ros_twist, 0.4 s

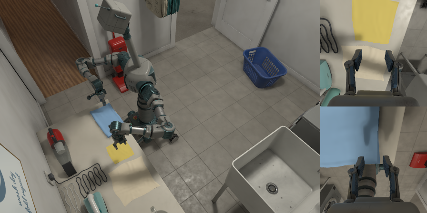R 367 -50 834, -1 0 -100, 6 -100 0, 44. L 423 430 924, 1 0 -100, -100 -7 -1, 54. Base. Camera 575 1180 2310, -32 -51 -80, -85 52 0

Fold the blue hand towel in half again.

right_twist: {linear: {x: 0.058, y: 0.023, z: -0.067}, angular: {x: 0.00, y: 0.00, z: 0.00}}
right_gripper: {position: 0.044}
left_twist: {linear: {x: 0.000, y: 0.000, z: 0.000}, angular: {x: 0.00, y: 0.00, z: 0.00}}
left_gripper: {position: 0.054}
cmd_vel: {linear: {x: 0.000, y: 0.000}, angular: {z: 0.000}}
